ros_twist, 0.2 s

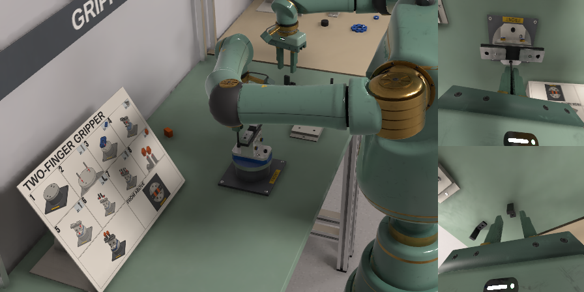R 480 -437 932, 0 -1 -100, 96 -27 0, 36. L 464 12 1000, 0 0 -100, 16 99 0, 4. Base. Camera -87 1283 1923, 35 -74 -58, -92 -39 -6

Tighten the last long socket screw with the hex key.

right_twist: {linear: {x: 0.000, y: 0.000, z: 0.000}, angular: {x: 0.00, y: 0.00, z: 0.00}}
right_gripper: {position: 0.036}
left_twist: {linear: {x: -0.001, y: 0.001, z: 0.001}, angular: {x: 0.00, y: 0.00, z: 2.20}}
left_gripper: {position: 0.000}
cmd_vel: {linear: {x: 0.000, y: 0.000}, angular: {z: 0.00}}
